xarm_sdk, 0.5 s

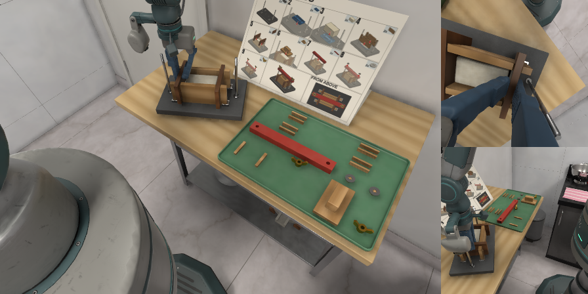R 584 128 899, -1 2 -100, -28 96 2, 11. Camera 47 -293 1412, 53 29 -80, 43 -90 -5
arm.set_servo_cartesian([584.1, 128.4, 899.3, 179.1, -0.1, -163.7])
arm.set_gripper_position(102)

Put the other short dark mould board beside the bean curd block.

arm.set_servo_cartesian([583.7, 129.0, 889.3, 179.1, -0.1, -163.7])
arm.set_gripper_position(0)
